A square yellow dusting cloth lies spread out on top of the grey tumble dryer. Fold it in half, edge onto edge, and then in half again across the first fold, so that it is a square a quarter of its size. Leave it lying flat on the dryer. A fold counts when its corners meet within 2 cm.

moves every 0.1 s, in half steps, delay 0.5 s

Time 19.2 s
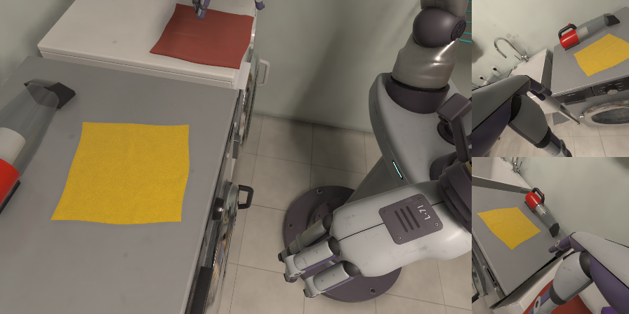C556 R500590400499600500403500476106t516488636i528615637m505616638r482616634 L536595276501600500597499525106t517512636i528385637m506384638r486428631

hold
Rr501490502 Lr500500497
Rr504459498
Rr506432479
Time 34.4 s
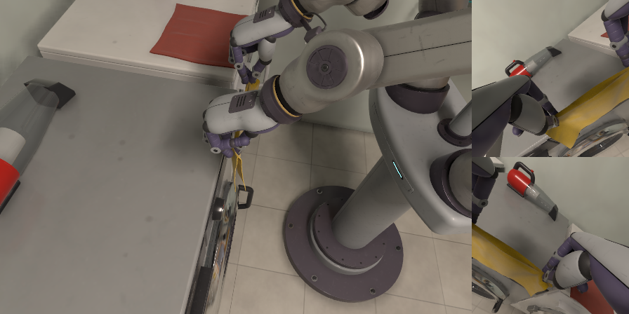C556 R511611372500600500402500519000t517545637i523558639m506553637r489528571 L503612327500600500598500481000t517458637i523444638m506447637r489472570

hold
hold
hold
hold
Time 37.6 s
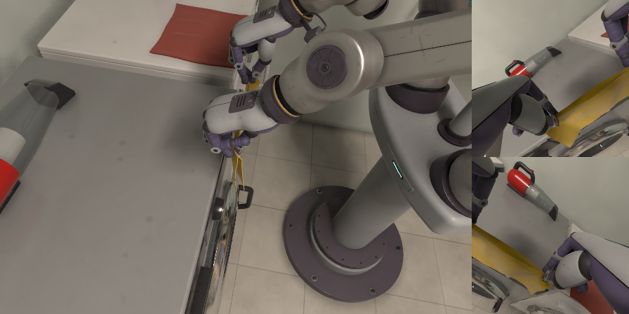C556 R511612372500600500402500519000t517545637i523558639m506554637r489528571 L503612327500600500598500481000t517458637i523444638m506448636r489472570

R452548508498500494500 L454548506500500494500
R438546511498500494500 L438544509498500494500
R430544513498500494500 L430544511498500494500
R430540515498500494500 L430538511498500494500
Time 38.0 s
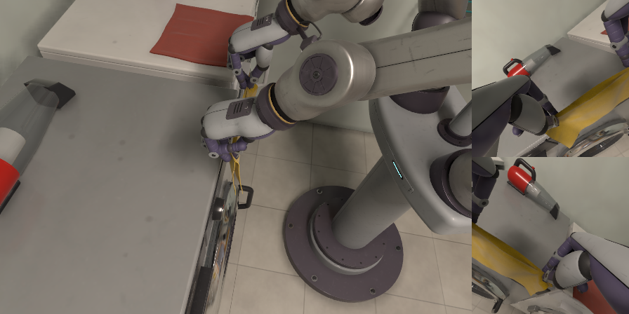C556 R509618372501600500402501519000t517545637i523558639m506554637r489528571 L501618327501600500598499481000t517458637i523444638m506448636r489472570

R430534513500500494500 L432532511498500494500
R428532513500500494500 L430530513496500494500
R430528513498500494500 L432526511496500494500
R432524513498500494500 L434522511498500494500
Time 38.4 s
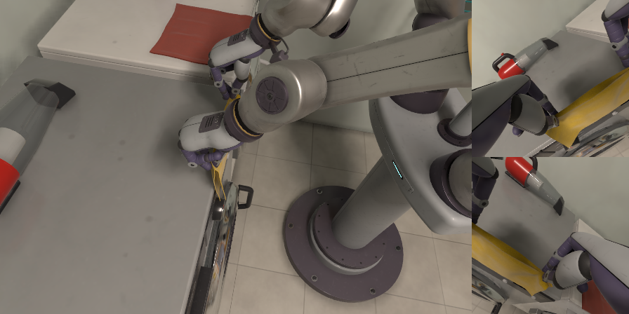C556 R498628374506600499402506519000t517545637i523558639m505554637r489528571 L490628329506600499598494481000t517458637i523444638m505448636r489472570

R448514510500500496500 L450514510500500496500
R464508508500500496500t505540478i498477489 L468506506500500498500t505460480i498524489
R482502504t503526487i499490495m500493493r500500504 L484500502t503473488i499510496m500506494r500500504
R492502502t500498498i501506499m500513500r500501510 L492500500t500498497i501493500m500487500r500499510
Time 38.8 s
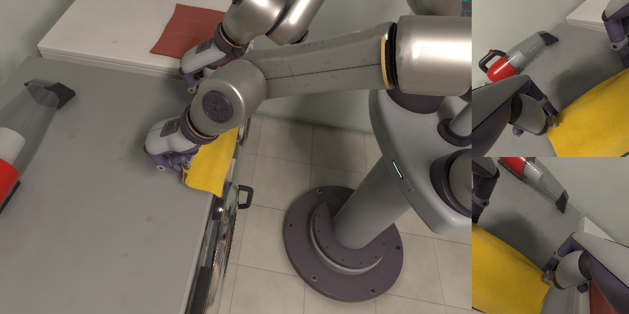C556 R483634377511599498403511519000t517545637i523558639m506554637r489528571 L475635332511599498597488481000t517458637i523444638m505448636r489472570

Rt500480500i502519499m500522501r500503513 L496500500t499516499i502481500m500476501r500499510
R496500500t499475501i502518500m500522501r500502510 L496500500t499523501i502478499m500478502r500498510
R496498500i501515500m500515501r500502508 L496498502i502484498m500484501r500498509
R494498500t500492500i501506500m500506500 L494498502t500508500i501493499m500494500
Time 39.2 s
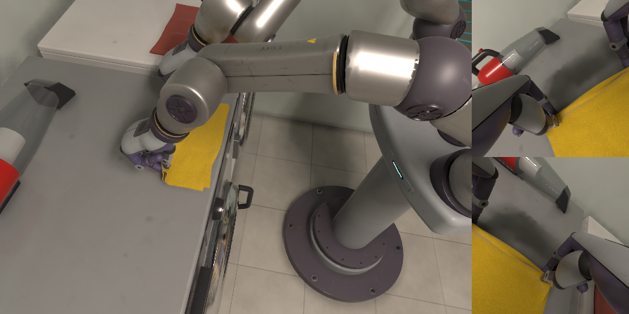C556 R476637379514599497403515519000t517546637i523559639m506554637r489528571 L468637333514599498597486481000t517458637i523444638m505447636r489472571

R490496502t500499500i500502500r500500503 L492496502t500501500i500499500m500498500
R488496502 L490496502
R492498502 L492498504
hold
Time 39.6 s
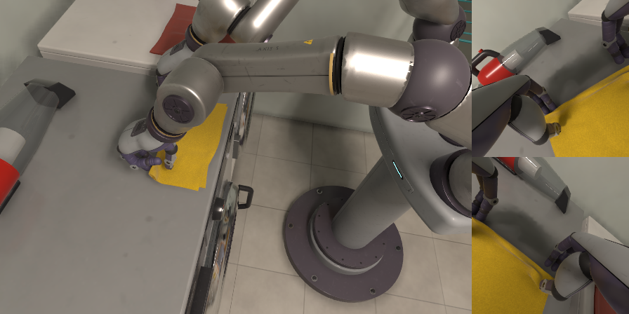C556 R475636379514599497403514519038t517524637i525578638m505578638r489530585 L467637333514599498597486481038t517476637i525421638m506422638r489470585

L500500500
hold
R500500500500498500500t500499500m500501500 L500496498
R500496498498488502500 L502480496
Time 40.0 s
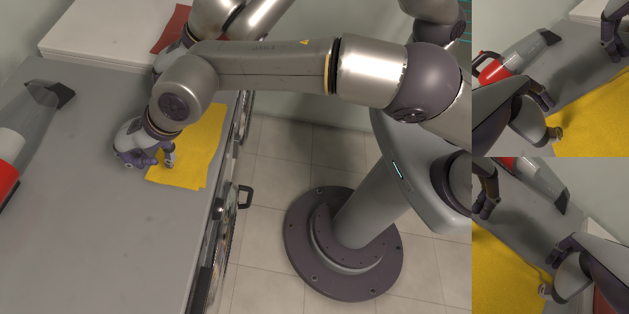C556 R473636379514599497403514519041t517523637i525580638m505580638r489531588 L465636334514599498597486481041t517477637i525420638m505420638r489470588

R500490498498478502500 L508460490500500502500
R502486498498472502500 L526448478500502502500
R504484496498466502500 L544444464500502502500
R504482494498464504500 L556452455500502504500
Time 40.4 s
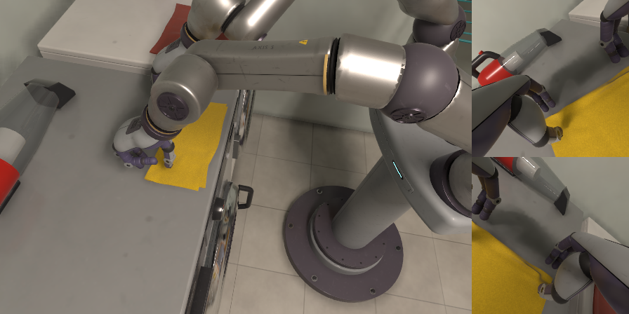C556 R473636379514599498403514519041t517523637i525580638m506580638r489530588 L465636334514599498597486481041t517477637i525420638m505420638r489470588

R504484492498462504500 L562458451
R506486490498462502500 L566466449502502502500
R506486490498464502500 L568472449502504502500
R508486488498464502500 L571476445
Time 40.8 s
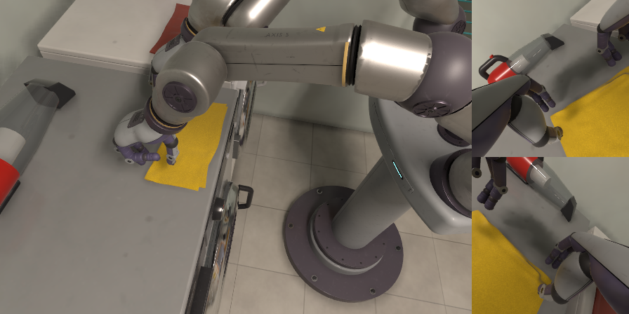C556 R473634379513599499401513502042t517523637i525580638m506581638r489530588 L469628330512599498597487480041t517477637i525420638m506420638r489469588

R508488488498464502500 L571478447500502502500
R508490486498462502500 L571480447500502502500
R508492486498462502500 L571480447502502502500
R508494486498464502500 L568484449502502502500
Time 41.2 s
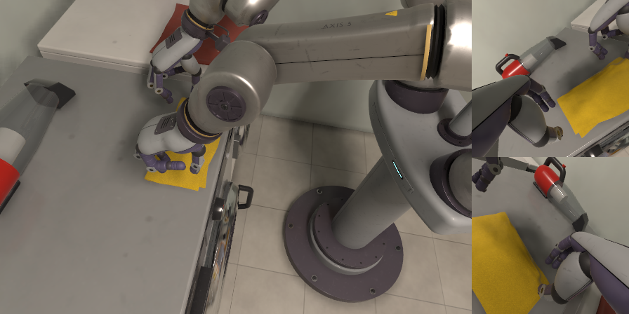C556 R474630377510599501405510471042t517523637i525580638m506581638r489530588 L484618318509600498597491478041t517477637i525420638m506420638r489469588

R510496484498464502500 L571484447500502502500
R510496484498462502500 L571486447500504502500
R510498486498464502500 L568488449
R510498484496464504500 L571488447502502502500
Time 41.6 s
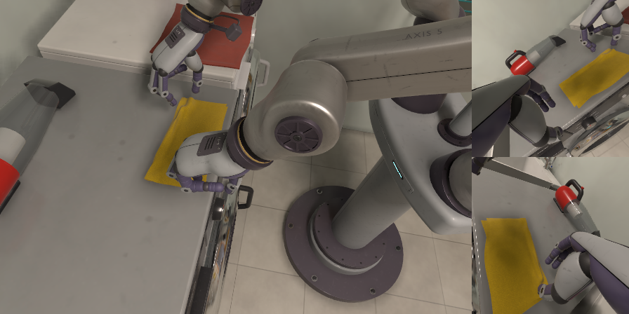C556 R476628374508600502416508446042t517523637i525580638m506581638r489530588 L499614307507600499597493476041t517477637i525420638m505420638r489469588

R508500484496462504500 L571488447500502502500
R508502486498462502500 L571488447500502502500
R508504486498464502500 L571490447
R508504486498464502500 L564492451500502502500
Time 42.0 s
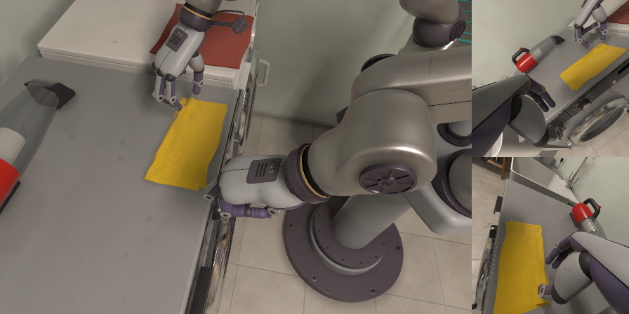C556 R478627371506600503431506428042t517523637i525580638m506581638r489530588 L512611297504600499597495474041t517477637i525420638m506420638r489469588

R508504488498464502500 L556494459500504502500
R506506492498468502500 L544494466
R504504496498476502500 L532496476502502500500
R502504498498486500500 L518498486
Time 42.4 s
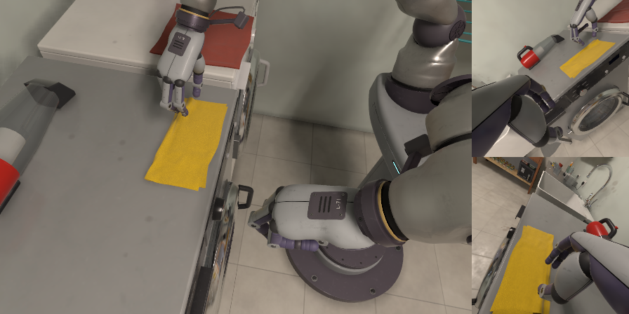C556 R480627368503600503454504411042t517522637i525580638m505581638r489530588 L528609285502600499596498473041t517477637i525420638m505420638r489469588

R500502498
hold
hold
R500504486
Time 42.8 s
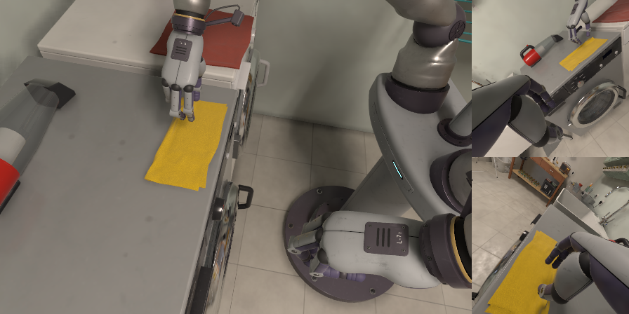C556 R481628366500600502479502402042t517522637i525580638m506581638r489530588 L540607277500600500596500471041t517477637i525420638m505420638r489469588

R500510470
R502520456
R502528452500502500500
R502532460
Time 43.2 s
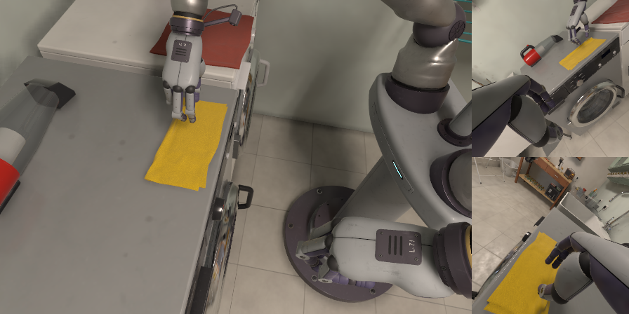C556 R481628365500600501481501402042t517522637i525580638m506581638r489530588 L541607276500600501596500471041t517477637i525420638m505420638r489469588

R500534476
R500530488
R500524496
R500518500
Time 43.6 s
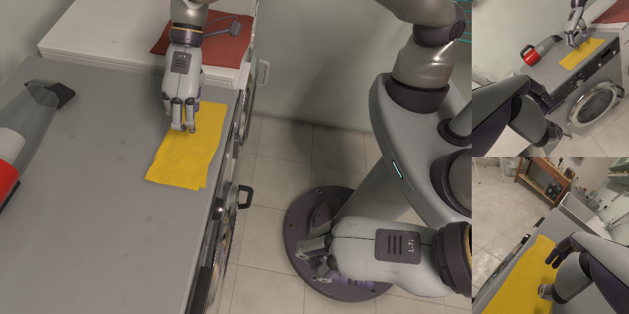C556 R482632357501600501481501402042t517522637i525580638m506581638r489530588 L541607276500600500596500471041t517477637i525420638m505420638r489469588

R500514500
R500508502
hold
hold
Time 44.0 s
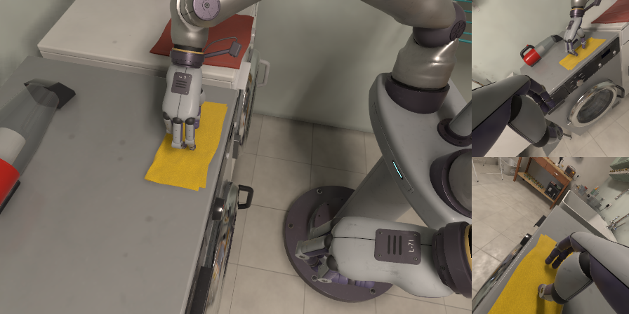C556 R482639354501600501480501402042t517522637i525580638m506581638r489530588 L541607276500600500596500471041t517477637i525420638m506420638r489469588

Rt500505500i499493500m500496501
hold
Rt500505500i499493499m500495500
Rt500505500i499493500m500495500
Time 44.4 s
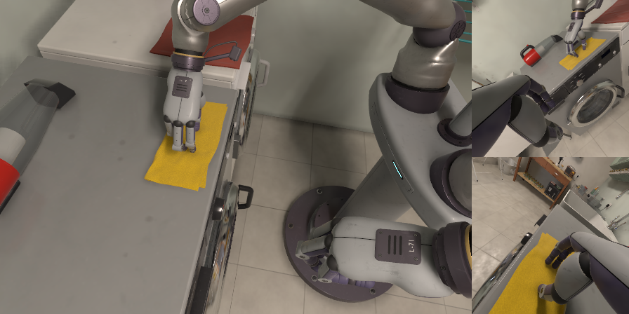C556 R482640354500600501480501402042t517522637i525580638m505581638r489530588 L541607276500600500596500471041t517477637i525420638m505420638r489469588

Rt500505500i499494500m500495500
Rt500505500i499494500m500495500
Rt500505500i499493500m500495500
Rt500505499i499494499m500495500
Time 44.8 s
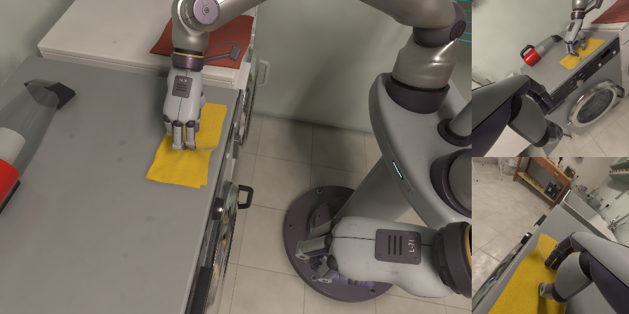C556 R482640354500600501480501402034t517526637i525574638m505577638r489530588 L541607276500600500596500471041t517477637i525420638m505420638r489469588

Rt500506499i499494499m500496500
Rt500505500i499494500m500496500
Rm500496500
Rt500504500i500495500m500496500
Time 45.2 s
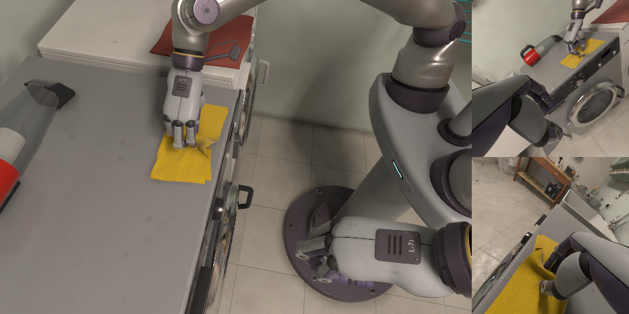C556 R482640354500600501480501402021t517531637i524566638m505570638r489530588 L541607276500600500596500471041t517477637i525420638m506420638r489469588

Rt500505500i499494499m500496501
Rt500506500m500496501
Rt500504500m500496500
Rt500501499m500495500
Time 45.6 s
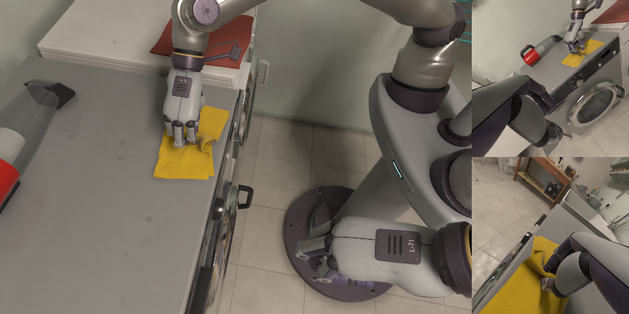C556 R482640354500600501480501402009t517536637i523558638m506564637r489530588 L541607276500600500596500471041t517477637i525420638m505420638r489469588

Rm500495500
Rm500495500
Rt501511497i500495498m500498498r500500499
Rt503526491i499488495m500492494r500499496
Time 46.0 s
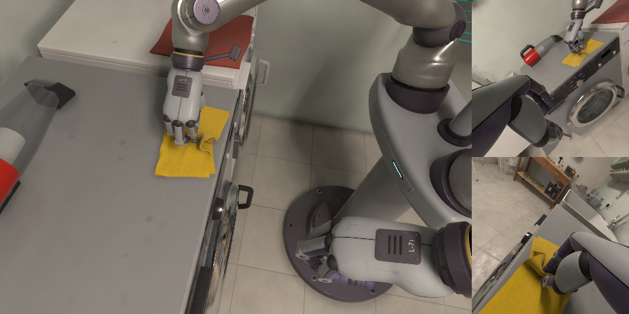C556 R482640354500600501480501402003t516538638i523556638m505559638r489530588 L541607276500600500596500471041t517477637i525420638m506420638r489469588

Rt505539483i498481491m500486490r500498495
Rt505541480i498478490m500485490r500499495
Rr500499495
Rt505540480i498477489m500485490r500499495
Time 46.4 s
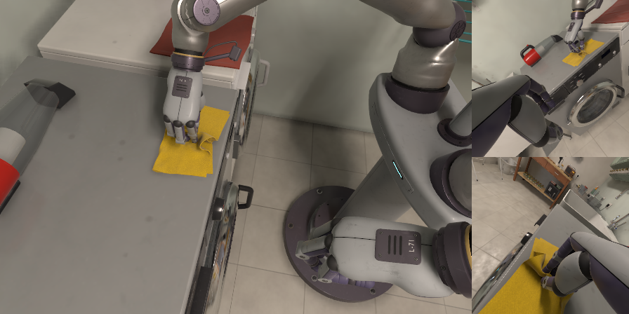C556 R482640354500600501480501402001t516537637i523555638m506554638r489530588 L541607276500600500596500471041t517477637i525420638m506420638r489469588

Ri498477489r500499495
Rm500484490r500499495
Rt505541479r500499495
R500498498r500500495
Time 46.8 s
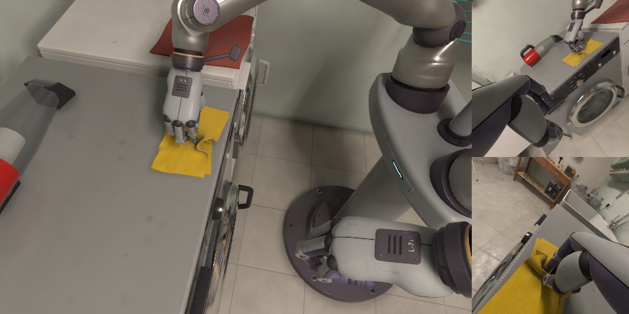C556 R482640354500600501480501402000t517540637i523555638m505552636r489529582 L541607276500600500596500471041t517477637i525420638m505420638r489469588

R498482496496500500500r500500496
R494460492490500502500r500500497
R488442490486500504500r500500498
R486434484484500504500i498476488
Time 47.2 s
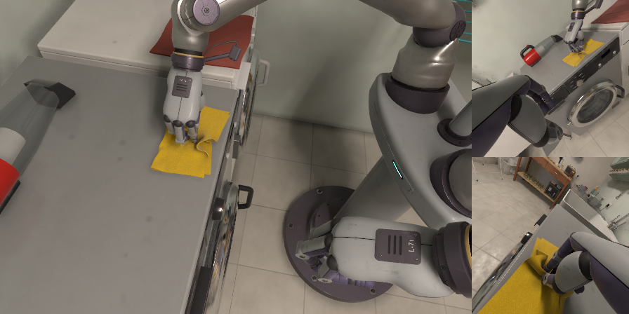C556 R482640354500600501480501402000t517540637i523555638m505552636r489528575 L541607276500600500596500471041t517477637i525420638m506420638r489469588

R484430482482500504500
R484432480482500502500
R482436480482500502500
R484450484484500504500
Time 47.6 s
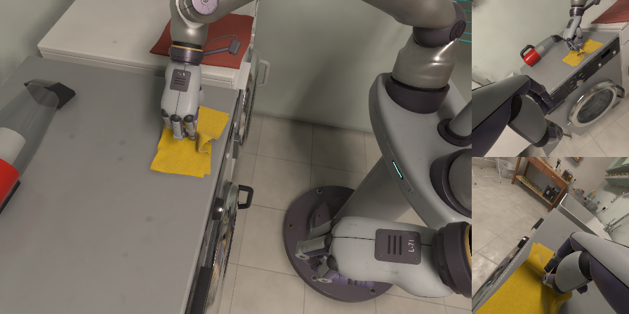C556 R481634352499600496480496402000t517540637i523556638m505552636r489528571 L541607276500600500596500471041t517477637i525420638m505420638r489469588

R488460488482500504500
R494476496476500504500
R498492506470500506500
R502500514464500508500
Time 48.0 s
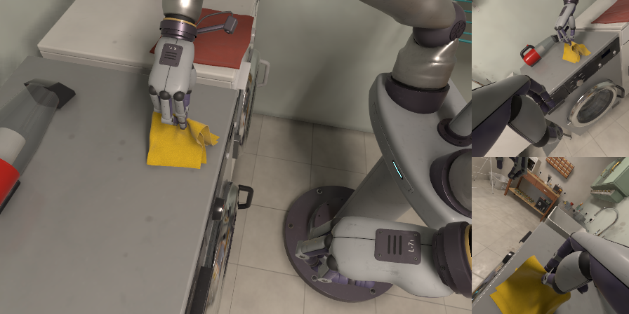C556 R477618347497598482480482404000t517541637i523556638m506552636r489528571 L541607276500600500596500471041t517477637i525420638m506420638r489469588

R504504516462500508500
R504502518462500508500
R502504518462500506500
R502504518462500506500
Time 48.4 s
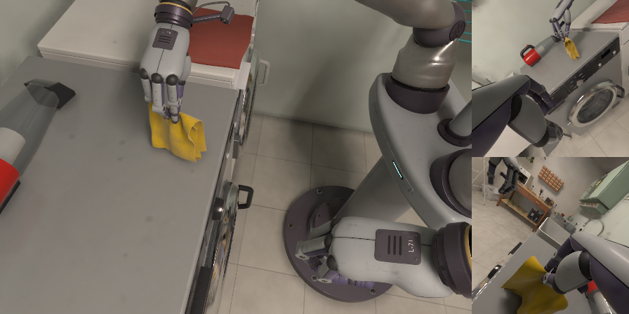C556 R475612346493594466482465408000t517541637i523556638m506552636r489528571 L541607276500600501596500471041t517477637i525420638m505420638r489469588

R502504518462500508500
R504504518460500508500
R504506518462500508500
R502506514470500506500
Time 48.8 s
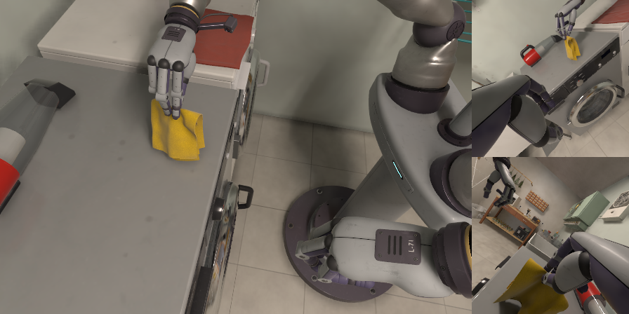C556 R476612348488580442484440421000t517541637i523556638m506552636r489528571 L541607276500600501596500471041t517477637i525420638m506420638r489469588

hold
R500500500
hold
hold
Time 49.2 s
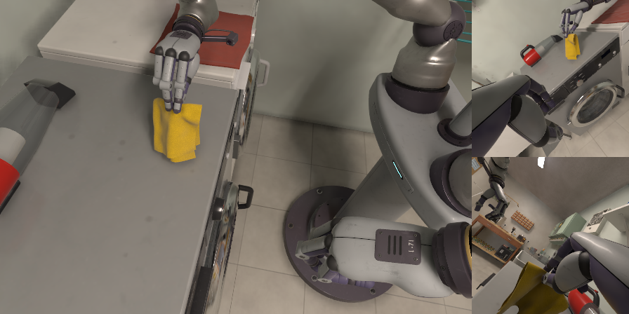C556 R476612350484563424488422438000t517541637i523556638m506552636r489528571 L541607276500600501596500471041t517477637i525420638m506420638r489469588

R500500500498500500500
hold
hold
hold
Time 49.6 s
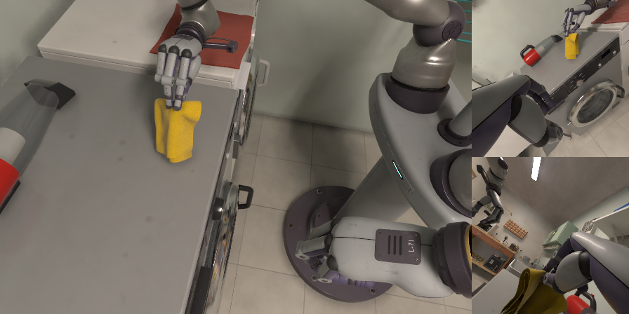C556 R476612352483555418489416446000t517541637i523556638m506552636r489528571 L541607276500600500596500471041t517477637i525420638m506420638r489469588

hold
hold
hold
hold
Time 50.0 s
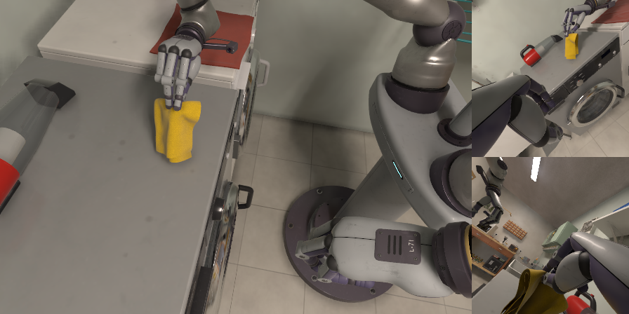C556 R476612352483554418489416447000t517541637i523556638m505552636r489528571 L541607276500600500596500471041t517477637i525420638m505420638r489469588

hold
hold
hold
hold
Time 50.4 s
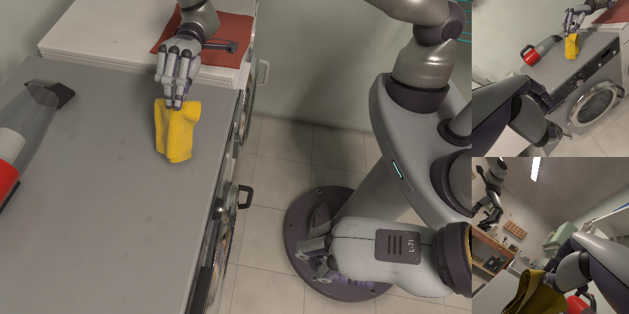C556 R476612352483554418489416447000t517541637i523556638m506552636r489528571 L541607276500600500596500471041t517477637i525420638m505420638r489469588

hold
hold
hold
hold
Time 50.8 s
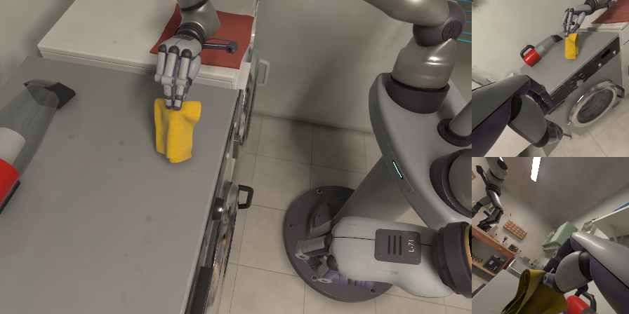C556 R476612352483554418489416447000t517541637i523556638m506552636r489528571 L541607276500600500596500471041t517477637i525420638m505420638r489469588

hold
R504506514
R508514532
R510522548
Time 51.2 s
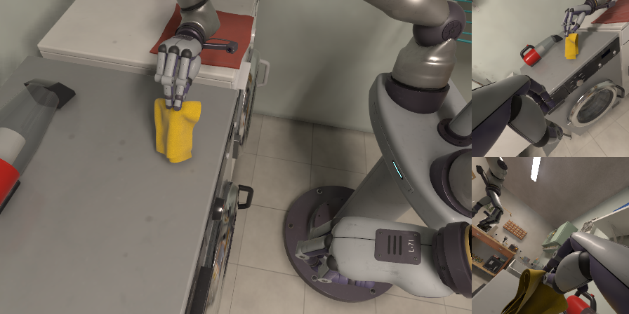C556 R476612352483554418489416447000t517541637i523556638m506552636r489528571 L541607276500600500596500471041t517477637i525420638m505420638r489469588

R509530554502500500500
R511536558506500498500
R511540558510500498500
R511544554522498496500
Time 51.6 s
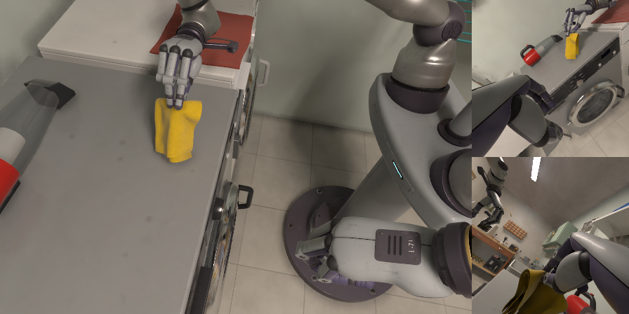C556 R477613355483554418489416447000t517541637i523556638m505552636r489528571 L541607276500600501596500471041t517477637i525420638m505420638r489469588

R512548552532498492500
R510548546536500492500
R508546540538500492500
R508536528536500492500
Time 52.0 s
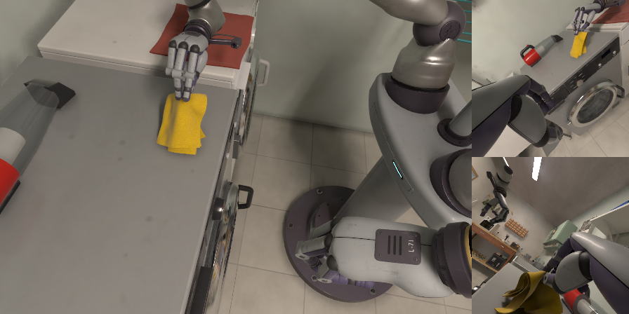C556 R479621367483557420488418444000t517541637i523556638m506552636r489528571 L541607276500600501596500471041t517477637i525420638m506420638r489469588

R506524518530500494500t504539480i498476488m500485490
R502514510518500496500t503527488i499487494m500495495r500500504
Rt500502497i501507499m500513500r500501510
R500500502t499484500i502519500m500524502r500501513
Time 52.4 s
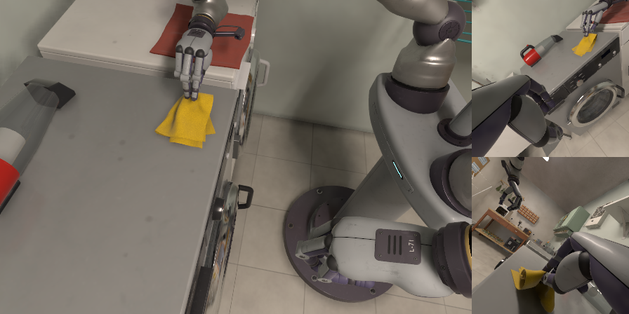C556 R481632378487576437485435425000t517541637i523556638m506552636r489528571 L541607276500600501596500471041t517477637i525420638m505420638r489469588

R500498502t499479501i502522499m500522502r500502512
R500498504m500516501r500502508
R502498506t500493500i501506499
R502496510t500499500i500501500m500503500r500501502
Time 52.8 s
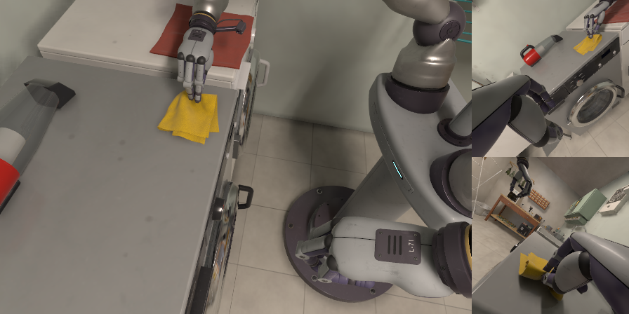C556 R482636381490585448483447417000t518543636i523559639m505556635r489528575 L541607276500600500596500471041t517477637i525420638m506420638r489469588

R502496512
R502498508
hold
hold
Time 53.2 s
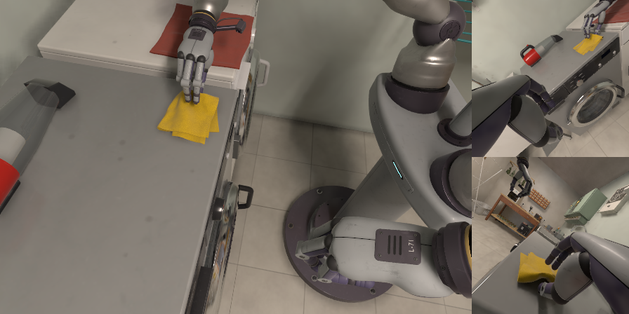C556 R482636382490585448483447417041t517523637i525580638m505580637r489530587 L541607276500600500596500471041t517477637i525420638m506420638r489469588

R500484496510500498500
R498466486520498496500
R494454468528498494500
R490456452532500494500
